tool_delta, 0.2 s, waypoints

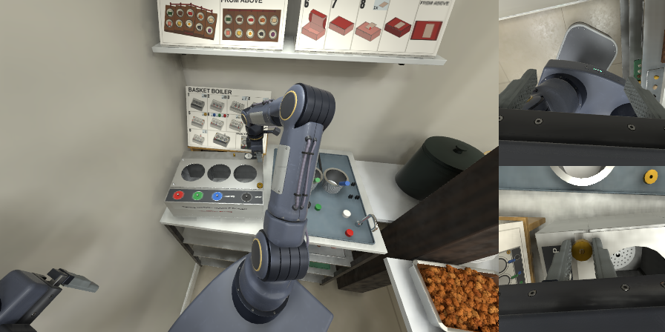R 48 592 585, 16 99 0, -3 0 -100, 25. L -312 384 -3, 0 100 0, 40 0 92, 110. Base. Head -47 48. Camera 765, 0 75 67, 100 0 0

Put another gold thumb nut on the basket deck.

R500501504500500500476 L500500500 B500500500
